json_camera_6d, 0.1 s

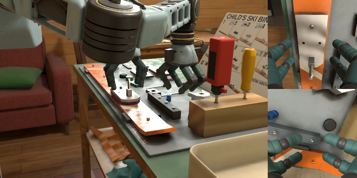R 124 10 785, 0 95 30, 57 24 -78, 31, tips 19 -23 109, 19 25 110, -19 25 110, -19 -25 110. L -25 -19 892, 0 96 29, 94 -10 33, 71, tips 19 43 131, 19 -44 131, -19 -43 131, -19 43 131. Base. Camera 1140, 0 -95 -30
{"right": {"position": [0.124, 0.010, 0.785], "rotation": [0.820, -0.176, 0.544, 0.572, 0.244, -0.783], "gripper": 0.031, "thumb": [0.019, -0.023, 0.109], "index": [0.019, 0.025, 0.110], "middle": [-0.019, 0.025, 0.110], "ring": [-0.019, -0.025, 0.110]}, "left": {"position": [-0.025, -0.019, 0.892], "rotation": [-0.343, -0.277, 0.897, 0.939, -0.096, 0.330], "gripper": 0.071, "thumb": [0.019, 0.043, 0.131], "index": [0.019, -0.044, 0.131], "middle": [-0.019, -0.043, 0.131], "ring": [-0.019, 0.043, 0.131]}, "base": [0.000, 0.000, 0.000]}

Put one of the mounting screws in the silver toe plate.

{"right": {"position": [0.124, 0.043, 0.795], "rotation": [0.820, -0.177, 0.544, 0.572, 0.244, -0.783], "gripper": 0.017, "thumb": [0.019, -0.018, 0.109], "index": [0.019, 0.015, 0.109], "middle": [-0.019, 0.015, 0.109], "ring": [-0.019, -0.015, 0.109]}, "left": {"position": [-0.025, -0.020, 0.892], "rotation": [-0.343, -0.278, 0.897, 0.939, -0.095, 0.329], "gripper": 0.070, "thumb": [0.019, 0.043, 0.131], "index": [0.019, -0.043, 0.131], "middle": [-0.019, -0.043, 0.131], "ring": [-0.019, 0.044, 0.131]}, "base": [0.000, 0.000, 0.000]}
